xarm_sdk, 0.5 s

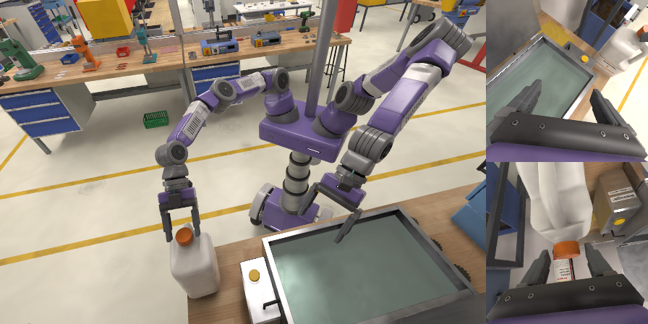R 761 -78 272, 55 50 -67, -67 74 0, 66. L 576 232 321, 60 -16 -78, -26 -97 0, 94. Camera 903 242 826, -58 -41 -70, -53 85 -6
right.set_servo_cartesian([761.3, -77.9, 271.6, -179.7, 47.9, -137.5])
right.set_gripper_position(599)
left.set_servo_cartesian([575.5, 232.3, 320.9, -179.8, -38.3, -15.1])
left.set_gripper_position(846)

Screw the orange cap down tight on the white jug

right.set_servo_cartesian([761.0, -77.7, 271.0, -180.2, 48.1, -137.9])
right.set_gripper_position(238)
left.set_servo_cartesian([575.3, 232.4, 321.0, -179.8, -38.3, -15.1])
